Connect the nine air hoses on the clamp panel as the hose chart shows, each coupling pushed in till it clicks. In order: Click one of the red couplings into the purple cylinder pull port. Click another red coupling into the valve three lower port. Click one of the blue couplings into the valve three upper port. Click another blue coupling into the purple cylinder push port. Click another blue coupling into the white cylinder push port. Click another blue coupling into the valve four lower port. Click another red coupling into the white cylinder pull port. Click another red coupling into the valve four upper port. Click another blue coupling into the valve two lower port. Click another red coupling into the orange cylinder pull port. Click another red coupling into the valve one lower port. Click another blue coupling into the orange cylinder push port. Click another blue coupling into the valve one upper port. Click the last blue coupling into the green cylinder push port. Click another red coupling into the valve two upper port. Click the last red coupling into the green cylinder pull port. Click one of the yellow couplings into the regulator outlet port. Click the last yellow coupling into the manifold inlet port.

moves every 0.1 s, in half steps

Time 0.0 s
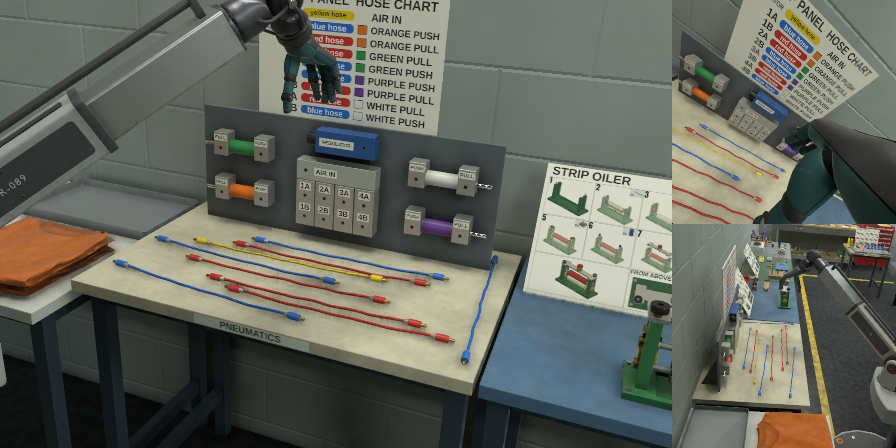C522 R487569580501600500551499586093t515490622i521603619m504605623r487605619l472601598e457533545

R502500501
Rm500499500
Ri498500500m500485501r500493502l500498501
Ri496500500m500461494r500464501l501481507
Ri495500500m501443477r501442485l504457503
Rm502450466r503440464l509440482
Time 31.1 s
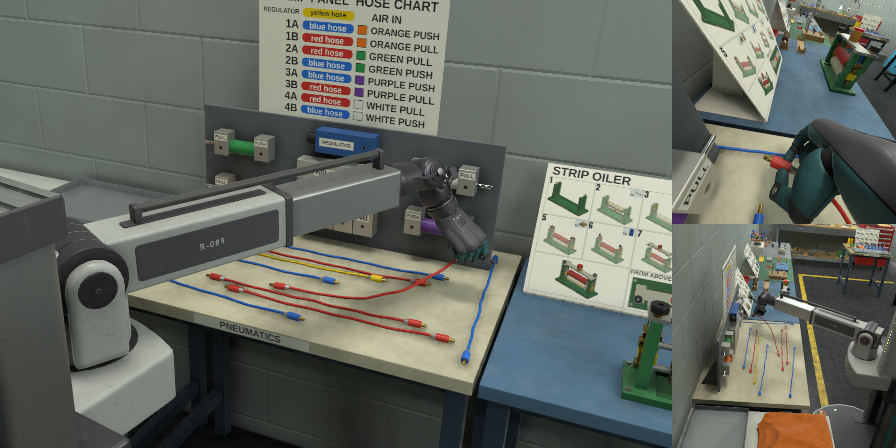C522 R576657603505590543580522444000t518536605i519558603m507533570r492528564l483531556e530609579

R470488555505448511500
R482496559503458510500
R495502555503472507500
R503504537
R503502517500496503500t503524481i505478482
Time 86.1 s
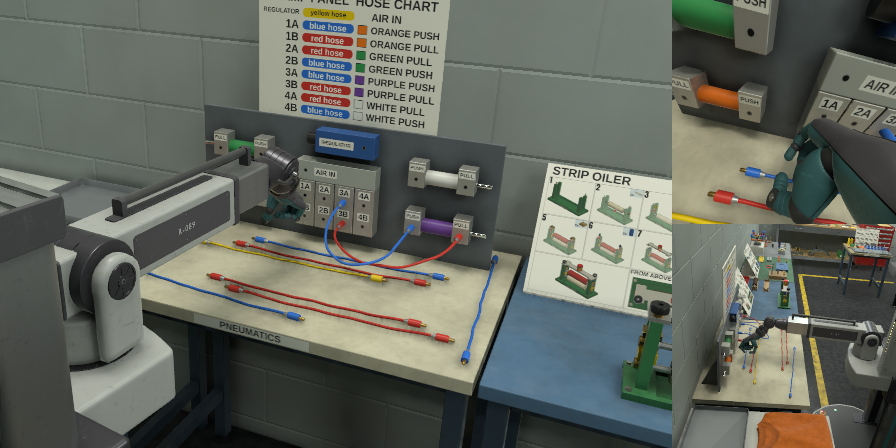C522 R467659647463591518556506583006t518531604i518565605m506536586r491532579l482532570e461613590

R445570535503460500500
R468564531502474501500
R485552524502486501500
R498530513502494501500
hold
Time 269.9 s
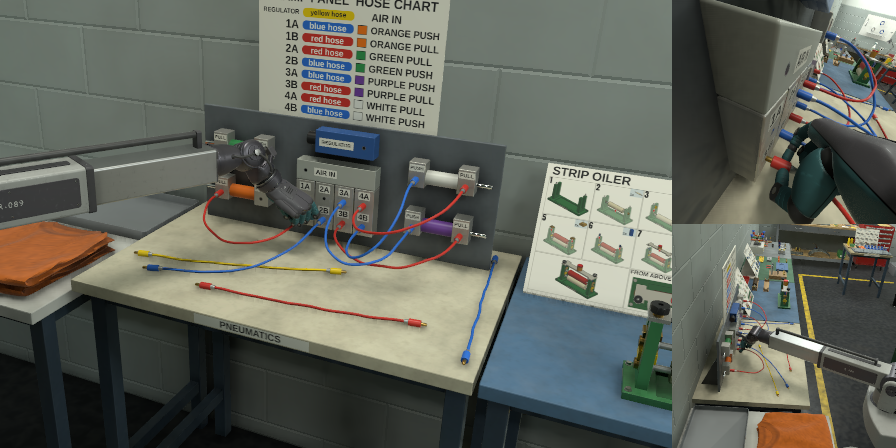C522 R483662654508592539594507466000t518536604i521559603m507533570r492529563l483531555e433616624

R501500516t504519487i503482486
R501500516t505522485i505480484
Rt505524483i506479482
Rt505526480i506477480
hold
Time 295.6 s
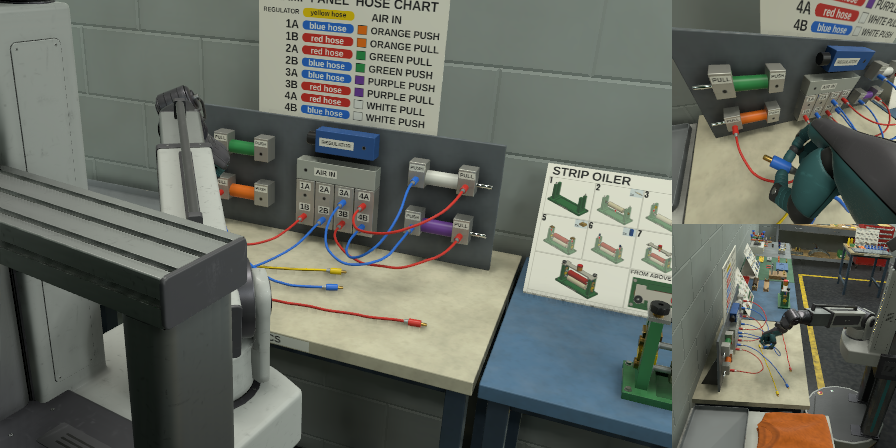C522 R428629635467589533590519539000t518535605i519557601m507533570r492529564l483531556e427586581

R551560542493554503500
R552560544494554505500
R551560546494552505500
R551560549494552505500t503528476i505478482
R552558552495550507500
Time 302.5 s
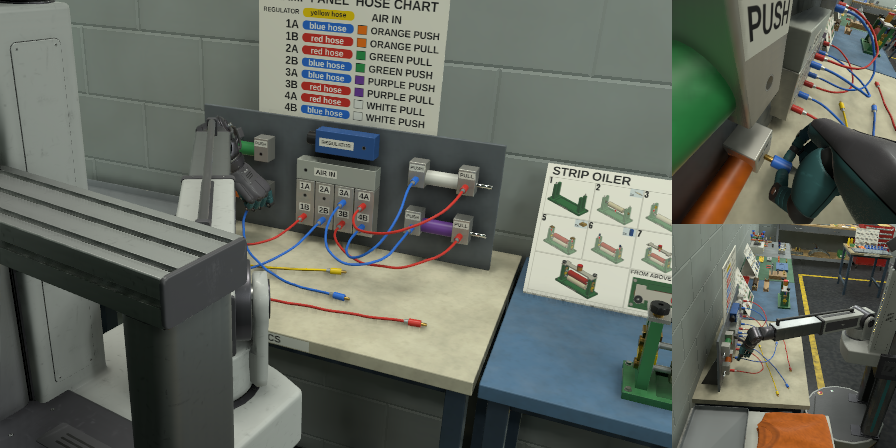C522 R452657665490589545590528466000t518536604i519558602m507532569r492529564l483531556e436607624

R501500496
R500500493t503524483i505480484r500500499
R499498494t503520487i504483488m500499499r500499498l500500499
R501496496t502516490i503486491r500499497l500500498
Rt502513491i503489493r500500498l500500499
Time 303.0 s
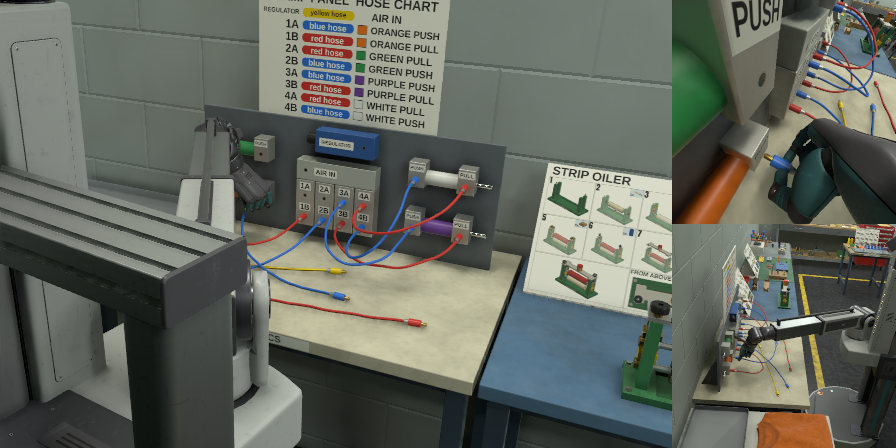C522 R452657664489589545590528466000t519535605i519558603m507532569r492528562l483531555e435607623

Rl501500501
hold
Rt501513492m500501501r499500501l501500502
hold
hold
R499500502
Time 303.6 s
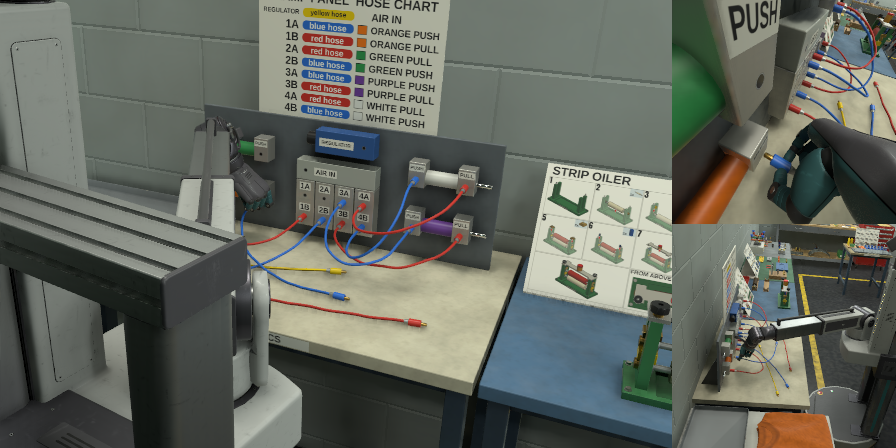C522 R452657664489589545590528466000t520535605i519559603m507532569r492528563l483531556e435607623

R498502503
R499502504
R502500504
R505500503
R507500505
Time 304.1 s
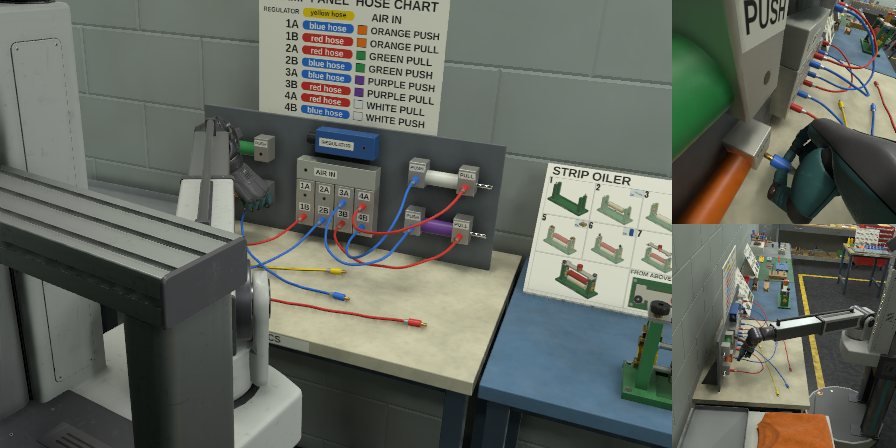C522 R451657664489589545590528466000t520535605i519559603m507532569r492528563l483531556e435607624

R507500507
hold
R507500505t501516490i503485491
Rt502519487i504483488
Rt503521485i505481485
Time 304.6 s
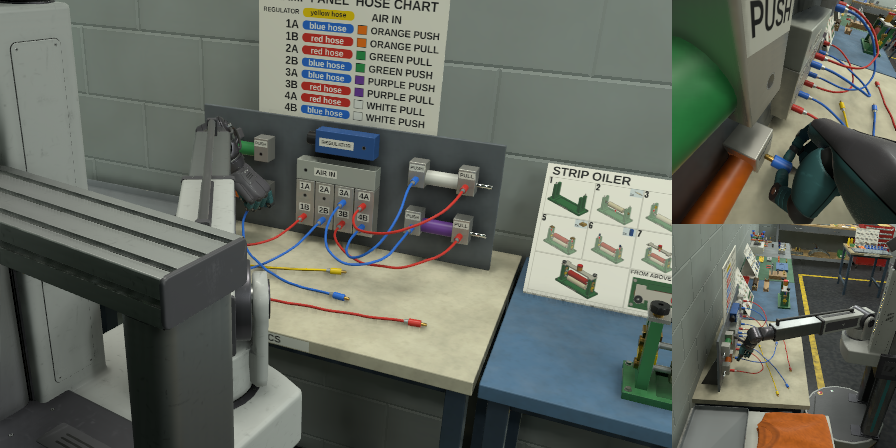C522 R452657665490589545590528466000t518536604i519559603m507532569r492528563l483531556e436608624

Rt504524483i505479483
R502498504t504527479i506477480
R502498501
R501500498
R501500496
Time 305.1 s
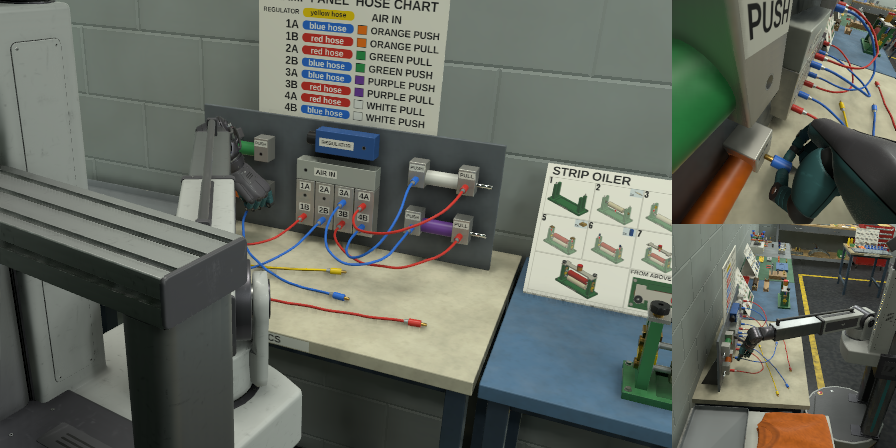C522 R452657665490589545590528466000t518536604i519558602m507532569r492528563l483531556e435608624

R499500494t504525481i506478482
R499498494t503522485i504481486m500500499r500500498l501500500
R498498496t502518488i503484490m500499498r500500497l500500499
R500498497t502513491i503488493m500499499r500500498
hold
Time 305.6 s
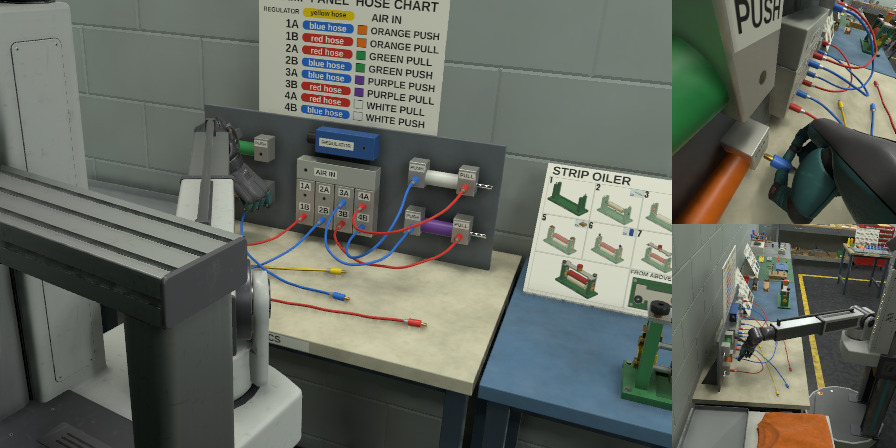C522 R451657664489589545590528466000t519536605i519559603m507532568r492528562l482531555e435607623

Rm500501501l501500501
hold
hold
Rt500513492r500501501l501500502
hold
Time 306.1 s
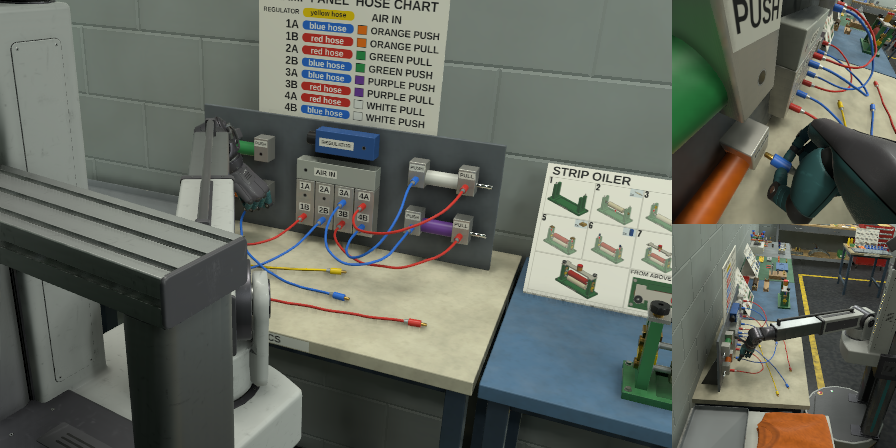C522 R452657664489589545590528466000t520536604i519559603m507532569r492528563l483531555e435607623

hold
R502500501
R500500503
R502500504
R502500504
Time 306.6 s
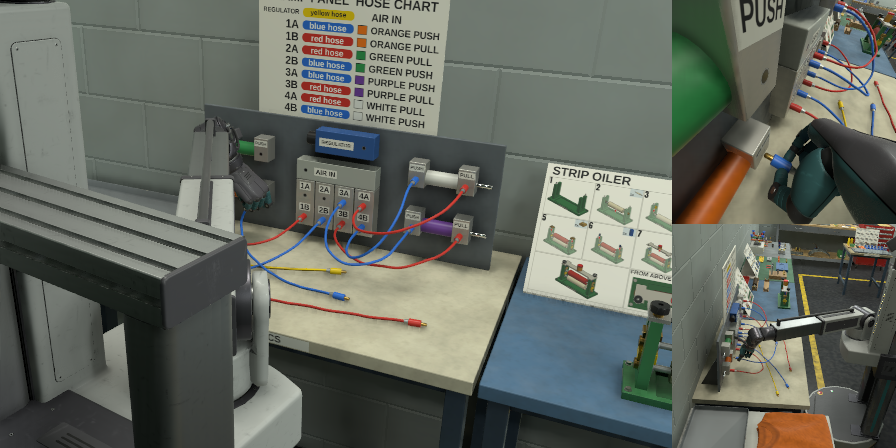C522 R451657664489589545590528466000t519536604i519559603m507532569r492529564l483531556e435607623

R504500505
R505498506
R508498506
R509498504
R507500505t502516490i503485490m500500501
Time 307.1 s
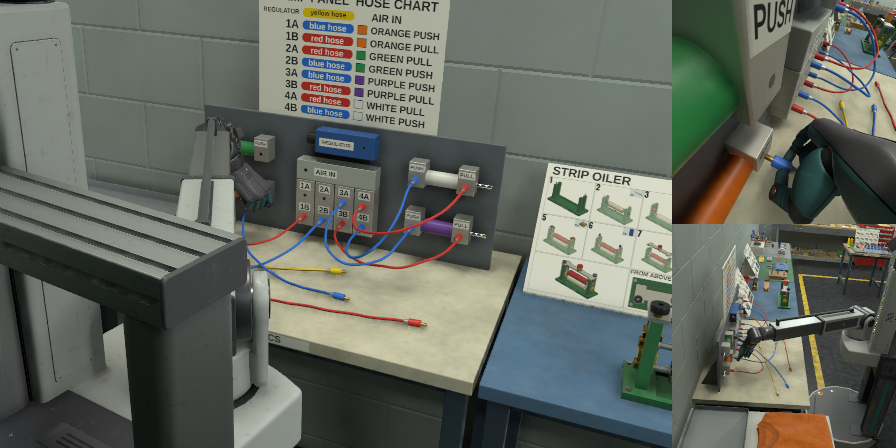C522 R452657665489589545590528466000t518536604i519559603m507532569r492529564l483531556e435607624

Rt503518488i504482487
Rt504521486i505480485
Rt504523484i505479482
Rt505527480i506476479
R502500501
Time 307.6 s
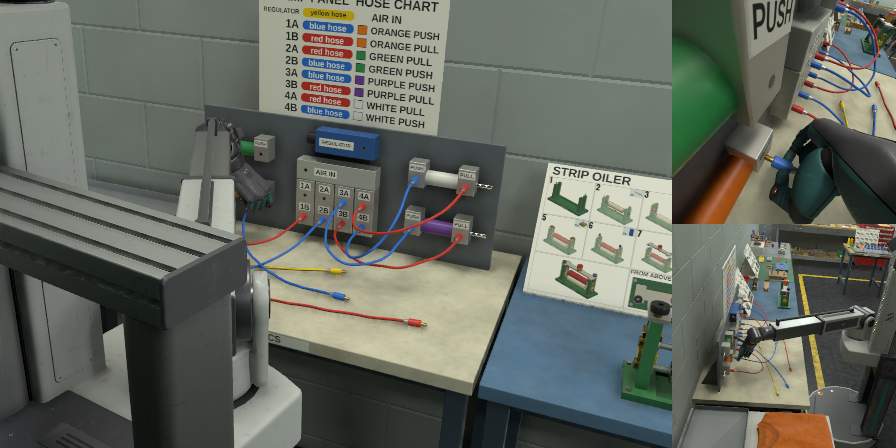C522 R452657665490589545590528466000t518536604i519558603m507532570r492529564l483531556e435608624

R501500498
R501500496
R502498494t504525481i506478481
R502496494t503522485i505481485m500500499r499499498l501501499
R501496496t502518489i503484489m500499498r499499497l500500498
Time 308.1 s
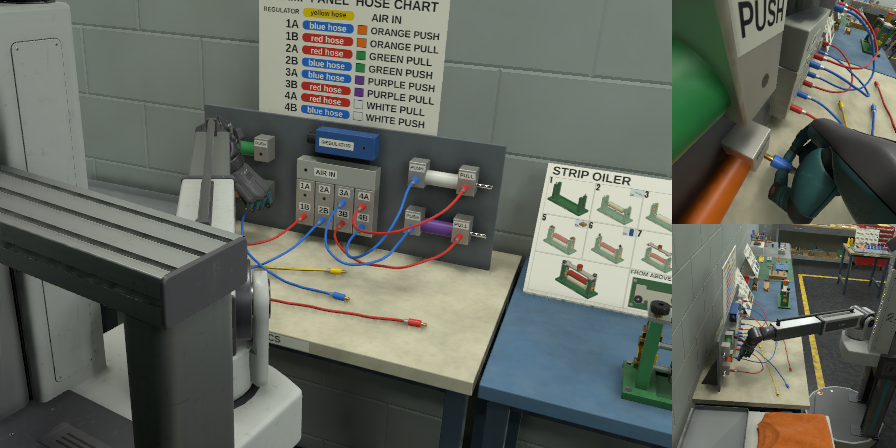C522 R452657664489589545590528466000t519536604i519558603m507532570r492529563l483531556e435607623

Rt502513492i503488492
Rr500500499l501500500
Rm500501501l501500502
hold
R503500500
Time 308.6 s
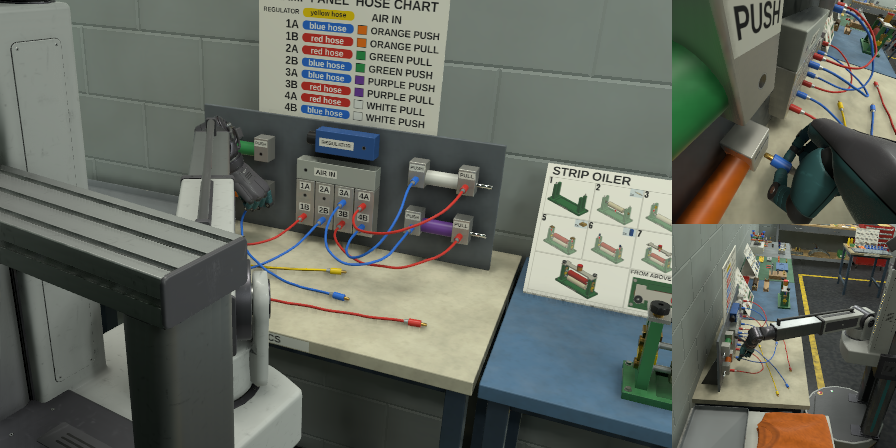C522 R452657664489589545590528466000t520535604i519559603m507532569r492528562l483531555e435607623

R503502500496502502500
R503506500492504504500
R503504500493502503500
hold
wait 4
R500500503
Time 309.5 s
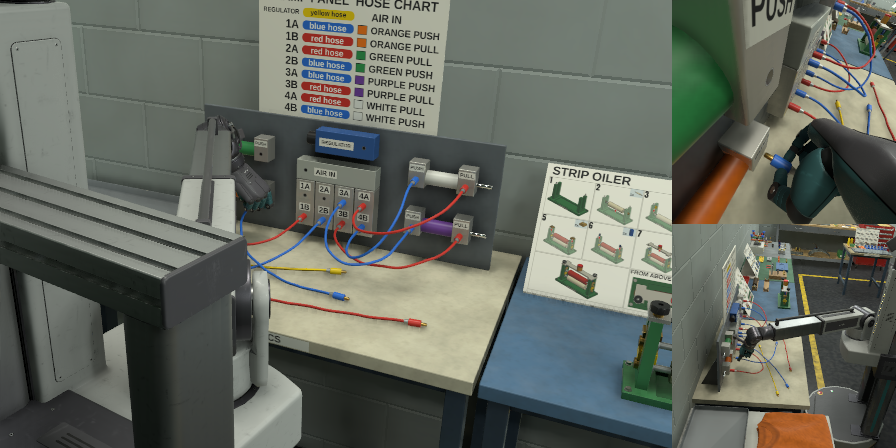C522 R452658664489590541589528464000t520535604i519559603m507532569r492528562l483531555e436607625

hold
R500500503
R502500504
R504500505
R505498506
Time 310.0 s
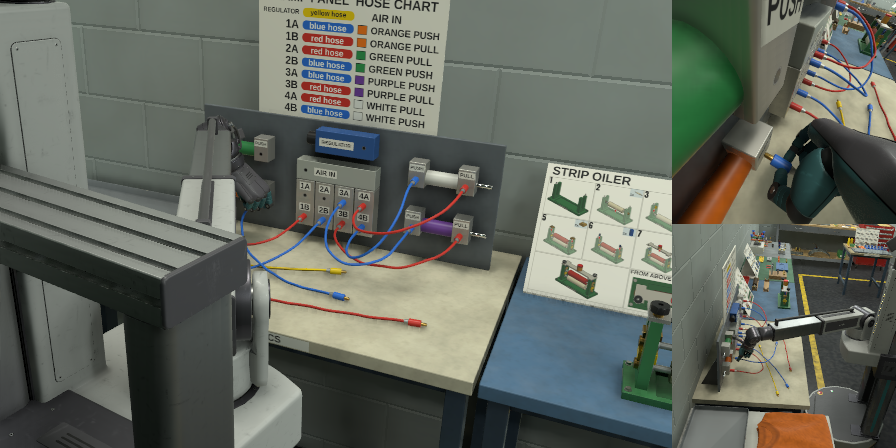C522 R452658665489590541589528464000t520535604i519559603m507532569r492528562l483531555e436607626

R507496505
R507496505
hold
Rt501516490i503485490r499501500l501500502
Rt501519488i504483488
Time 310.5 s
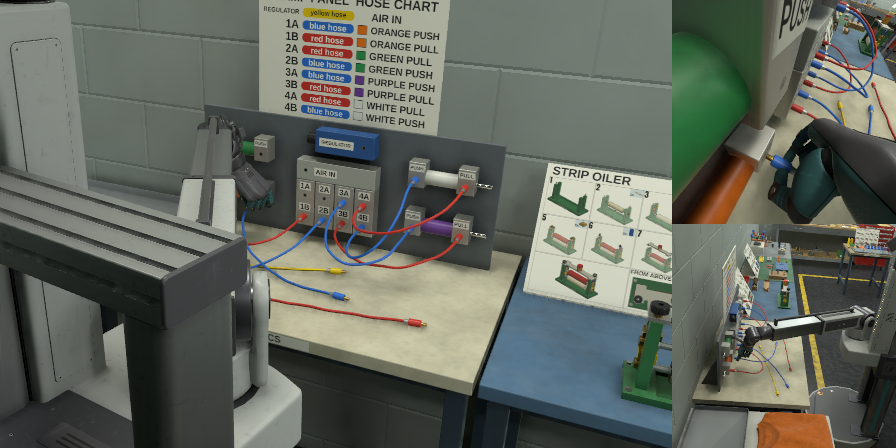C522 R452657665489590541589528464000t519535604i519559603m507532569r492528563l483531556e436607627

Rt502521485i505481485
R503498502t503525481i505478481r500500499
R505498506t504527479i506477479
R509496509
R509496511
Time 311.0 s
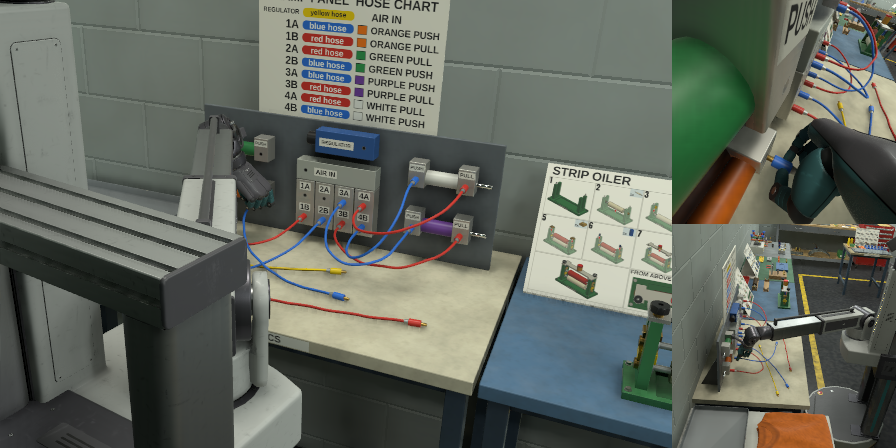C522 R453657666489590541589528463000t518536604i519558602m507532569r492529564l483531556e436607627

R509498511
R507498510
hold
hold
hold
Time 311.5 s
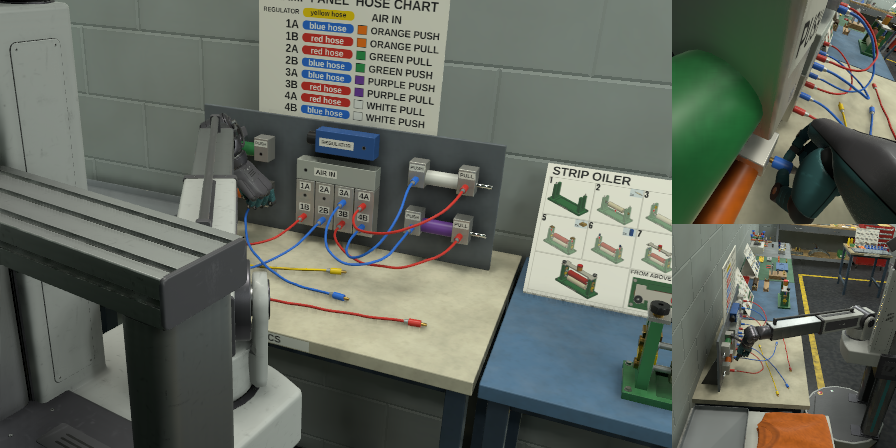C522 R453657667489590542589528463000t517536604i519558603m507532569r492529564l483531556e437607628

R506500512
R507500515
R507500517
R506500519
R506500519
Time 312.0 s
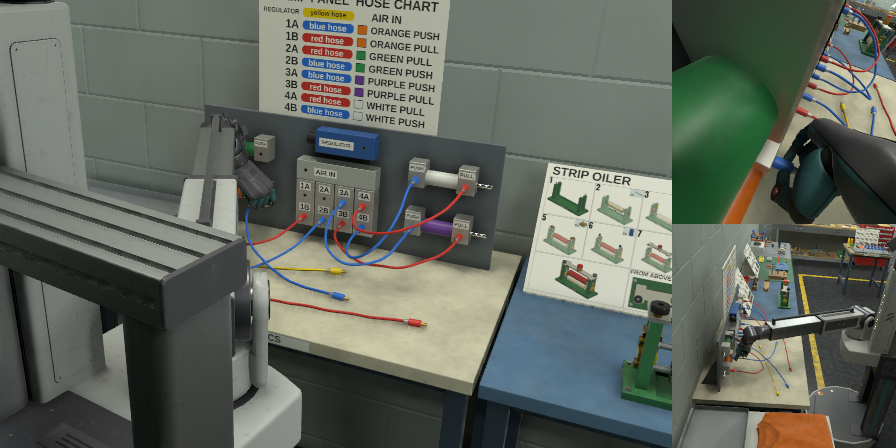C522 R454657668489590542589528463000t516537604i519559603m507532569r492529564l483531556e437607629

R504498515
R504498515
hold
R504500508
R504500501
R502500497
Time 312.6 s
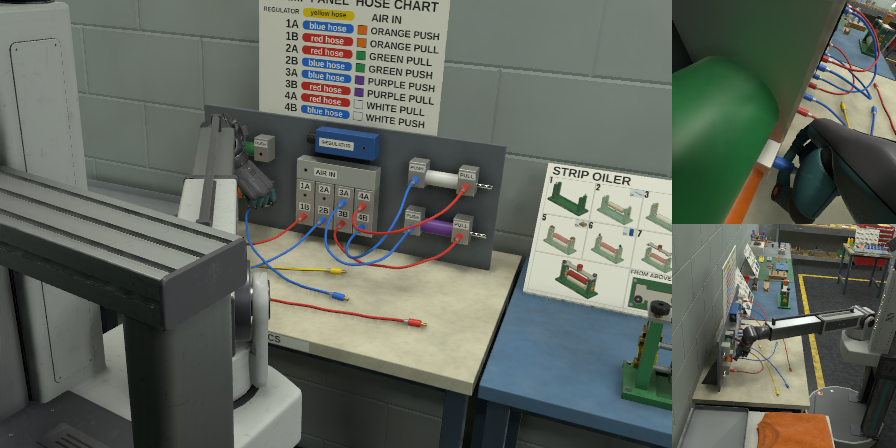C522 R454657668489590542589528463000t517537604i519559602m507532569r492529564l483531556e437607629

R502500494
R502500494
Rt503524481i505478483
Rt504526478i506477480
hold
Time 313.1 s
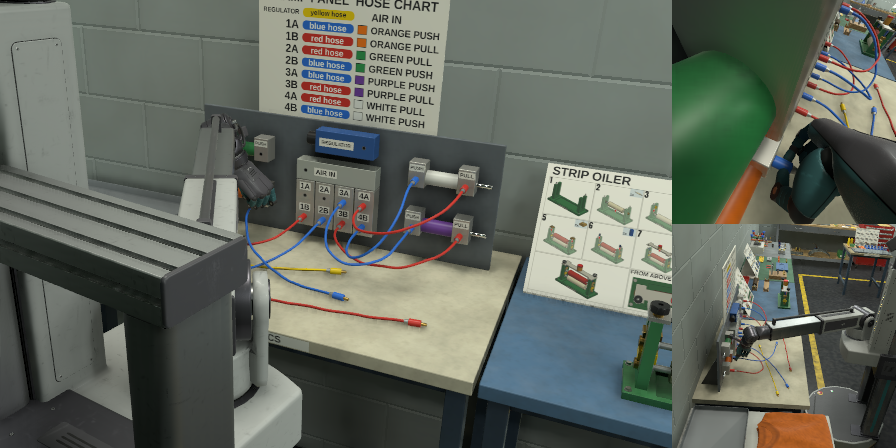C522 R454657668489590541589528464000t517537604i519559603m507532569r492529564l483531556e437607629

hold
Rt503521485i504481487
R502498497t501508495i502493496r500500499l501500500
Rt500499500i500501500r500500499l499500500
Rr499500500l500500501
Rt500499499r499500500l500500501
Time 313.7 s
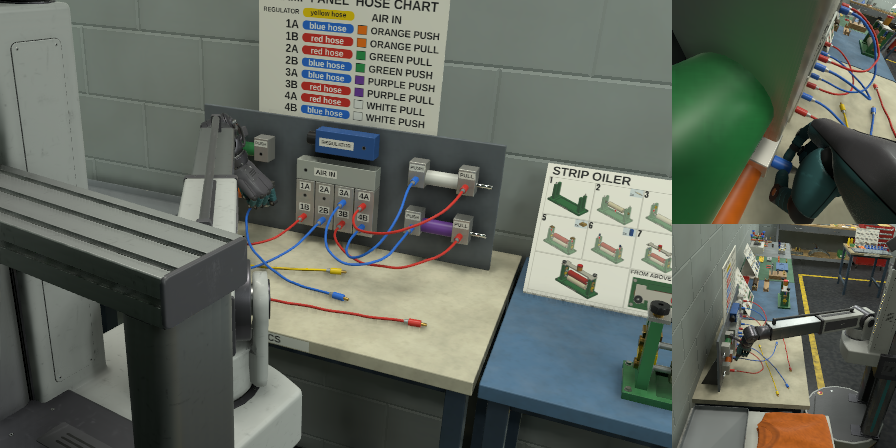C522 R454657667489590541589528464000t518535605i519561603m507532569r492529564l482530557e437607629

R502498497t500499499i500500499r500500501l501500500
R503482490500502500500t500497499i500502500r501500500
R506462477501506498500t500495499i499504501m500500505r500500503l501500504
R519454457504516498500i499504501m500501511r499501506l500500505
R532458437506526495500t500498500i499502501m499503512l500501510
